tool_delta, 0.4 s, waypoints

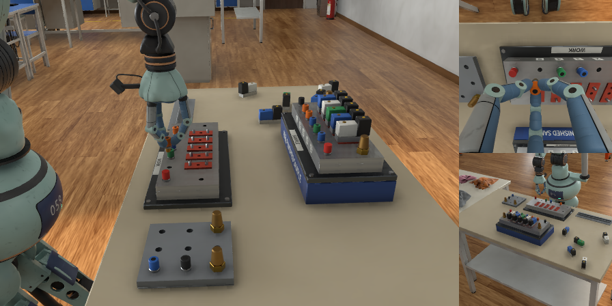R -137 356 795, 0 100 -1, 48 1 88, 10, tips 0 -13 146, 11 6 146, -11 7 146. Base. Camera 1294, -1 44 90, 100 2 0

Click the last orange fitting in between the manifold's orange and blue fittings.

R551585504498501499490t500512494i484491491m516491490
